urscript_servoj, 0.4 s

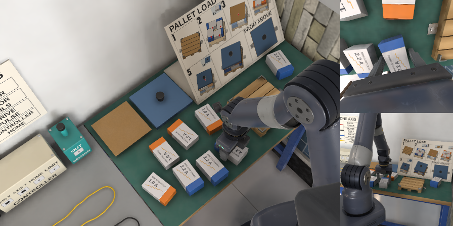R joints -30 37 109 0 35 -10, 371 183 28, 0 0 -100, 65 -76 0, 68. Torso joints 530. Camera -82 361 1108, 49 -1 -87, -14 -99 -7
servoj([-0.5319, 0.6376, 1.8987, -0.0051, 0.6024, -0.1735])
rq_move(97)
set_torso([0.530])

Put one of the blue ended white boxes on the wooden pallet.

servoj([-0.5330, 0.6435, 1.9000, -0.0059, 0.5950, -0.1715])
rq_move(145)
